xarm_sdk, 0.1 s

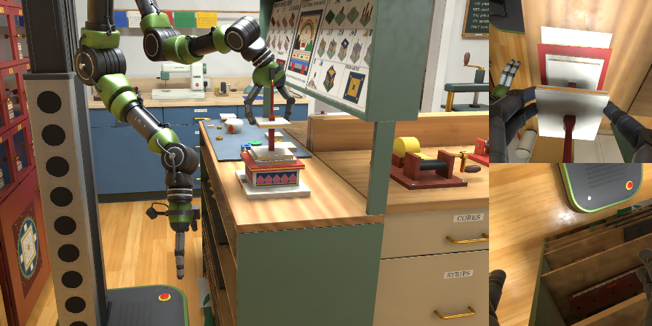R 229 -388 744, 8 20 -98, 19 96 21, 126, tips 0 -88 137, 12 87 138, -12 87 138. L 471 -246 1048, -1 -20 -98, 100 0 -1, 77, tips 0 48 145, 12 -46 146, -12 -47 146. Base. Camera 202 -1360 1277, 17 94 -30, 98 -18 1
right.set_servo_cartesian([228.6, -387.9, 744.4, 167.9, 2.2, 168.1])
right.set_gripper_position(850)
right.move_thumb(0.0, -88.2, 137.0)
right.move_index(11.5, 87.2, 138.4)
right.move_middle(-11.5, 87.0, 138.0)
left.set_servo_cartesian([471.4, -246.5, 1047.7, -179.3, 11.5, 90.2])
left.set_gripper_position(521)
left.move_thumb(0.0, 47.9, 145.0)
left.move_index(11.5, -46.4, 146.4)
left.move_middle(-11.5, -46.5, 146.4)
base.move(0.0, 0.0, 0.0)

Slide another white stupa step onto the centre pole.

right.set_servo_cartesian([228.6, -388.0, 744.3, 167.9, 2.2, 168.1])
right.move_index(11.5, 87.5, 138.2)
left.set_servo_cartesian([468.9, -245.1, 1002.2, -179.3, 11.6, 90.2])
left.set_gripper_position(423)
left.move_thumb(0.0, 10.7, 137.2)
left.move_index(11.5, -14.4, 141.4)
left.move_middle(-11.5, -14.6, 141.5)
base.move(0.0, 0.1, 0.0)
